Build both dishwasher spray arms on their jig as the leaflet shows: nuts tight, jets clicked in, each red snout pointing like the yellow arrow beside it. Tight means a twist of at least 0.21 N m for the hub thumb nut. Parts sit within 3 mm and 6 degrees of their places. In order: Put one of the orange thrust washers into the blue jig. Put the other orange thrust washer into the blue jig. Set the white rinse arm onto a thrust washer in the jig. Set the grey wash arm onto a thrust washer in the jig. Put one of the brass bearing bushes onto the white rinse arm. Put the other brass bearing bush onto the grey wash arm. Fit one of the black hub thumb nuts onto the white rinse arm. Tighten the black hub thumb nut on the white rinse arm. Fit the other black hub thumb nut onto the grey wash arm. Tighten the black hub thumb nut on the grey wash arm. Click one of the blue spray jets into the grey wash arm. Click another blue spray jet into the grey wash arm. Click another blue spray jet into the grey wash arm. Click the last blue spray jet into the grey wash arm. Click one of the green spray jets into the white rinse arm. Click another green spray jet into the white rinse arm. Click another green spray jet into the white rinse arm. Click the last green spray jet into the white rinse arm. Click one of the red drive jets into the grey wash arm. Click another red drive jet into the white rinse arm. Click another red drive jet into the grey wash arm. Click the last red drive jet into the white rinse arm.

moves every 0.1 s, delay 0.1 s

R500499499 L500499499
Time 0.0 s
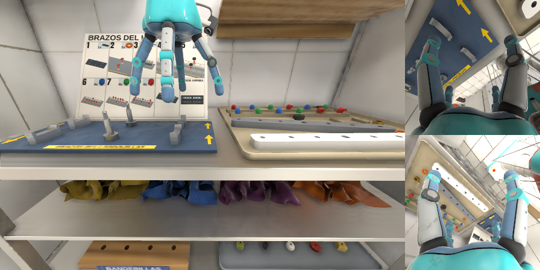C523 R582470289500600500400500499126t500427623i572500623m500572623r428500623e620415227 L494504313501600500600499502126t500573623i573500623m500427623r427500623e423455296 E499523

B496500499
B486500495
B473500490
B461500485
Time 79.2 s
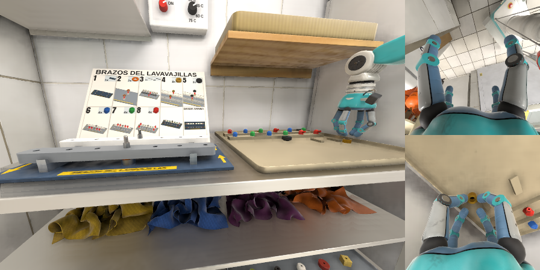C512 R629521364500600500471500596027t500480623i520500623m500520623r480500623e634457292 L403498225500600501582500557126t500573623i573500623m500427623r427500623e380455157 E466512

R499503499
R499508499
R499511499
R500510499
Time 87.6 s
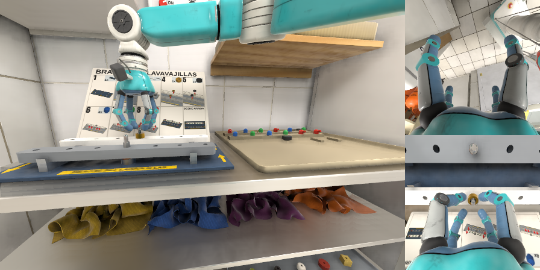C512 R464512337501600499421501561035t500476623i524500623m500524623r476500623e536454331 L403498225500600501583500557126t500573623i573500623m500427623r427500623e380454157 E466512

hold
hold
hold
Re501512504
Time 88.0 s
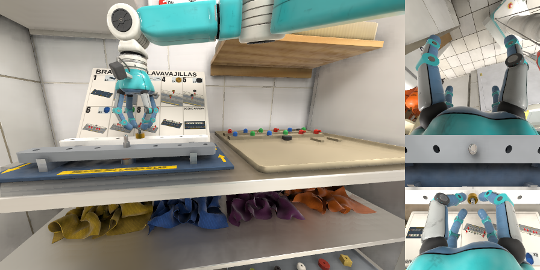C512 R464512337501600499421501561035t500476623i524500623m500524623r476500623e536454331 L403498225500600501583500557126t500573623i573500623m500427623r427500623e380454157 E466512

Re501521506
Re500524506
Re498526505
Re498524504
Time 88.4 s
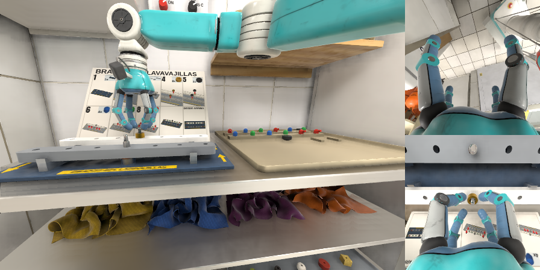C512 R464512337501600499421501561035t500476623i524500623m500524623r476500623e536464333 L403498226500600501583500557126t500573623i573500623m500427623r427500623e380454157 E466512

Re497525502 Le500500500
Re497524501
R501499500e496520500
Re497511499
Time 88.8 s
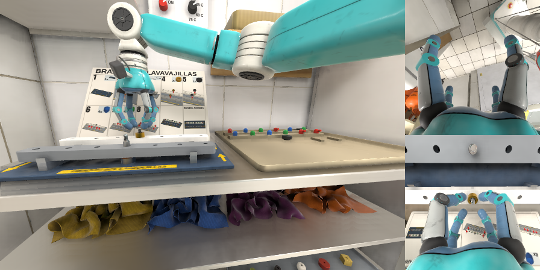C512 R464511337501600498421502561035t500476623i524500623m500524623r476500623e534473334 L403498225500600501583500556126t500573623i573500623m500427623r427500623e380454157 E466512

hold
hold
hold
hold
